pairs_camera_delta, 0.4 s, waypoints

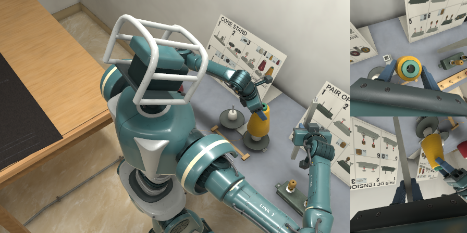R 455 38 1189, 14 -32 94, -99 -5 13, 16. L 343 -24 1343, 54 50 68, 7 78 -63, 62. Base. Camera 1271, -6 -62 -78

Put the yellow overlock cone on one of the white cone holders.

R: position x=+0 y=+0 z=+0 rotation rx=+0.1 ry=+0.0 rz=+0.0 grip=-9 | L: position x=+3 y=+35 z=+44 rotation rx=+0.0 ry=+0.1 rz=-0.1 grip=-17 | base forward=+0 left=+0 turn_left=+0.0
